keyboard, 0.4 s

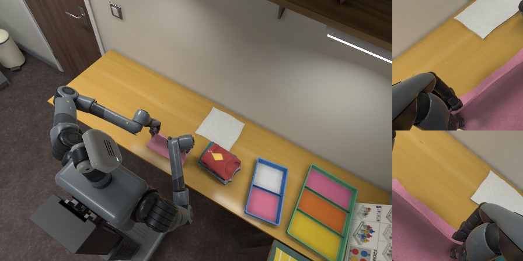R 57 1207 562, -18 96 -22, 40 28 87, 0, tips 15 41 123, 24 51 125, 6 52 126, -13 47 121. L -120 1206 659, -8 96 -28, -52 -28 -81, 0, tips 14 -41 122, 24 -52 123, 6 -51 126, -13 -48 121. Base. Camera 2115, 10 86 50, 99 -11 0

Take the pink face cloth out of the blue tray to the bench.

R> d6 f14 w11 k6 j3 L> d6 f14 w12 k5 j4
